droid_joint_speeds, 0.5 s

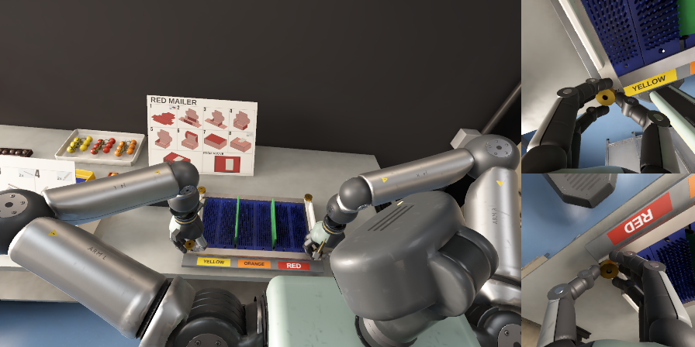R joints 120 19 -112 129 -65 11 138, 390 -62 47, 8 -1 -100, 49 87 3, 26, tips 0 -20 145, 23 10 144, 0 24 148, -23 12 145. L joints 138 67 -136 134 -76 9 -147, 395 331 49, 6 -1 -100, -48 -88 -2, 26, tips 0 18 143, 23 -3 143, 0 -26 147, -23 -4 142. Torso joints 670. Base. Camera -83 214 806, 73 -9 -68, -2 -99 11

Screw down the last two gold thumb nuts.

[0.11, -0.03, -0.09, 0.01, 0.12, 0.04, -1.63, 0.71, 0.000, -0.017, 0.000, 0.000, 0.024, 0.004, 0.000, 0.004, -0.002, 0.000, 0.021, 0.004, 0.01, 0.00, 0.01, 0.01, -0.02, 0.02, 1.67, 0.68, 0.000, 0.026, 0.004, 0.000, -0.038, 0.006, 0.000, -0.006, -0.002, 0.000, -0.037, 0.007, 0.001, 0.000, 0.000, 0.000]
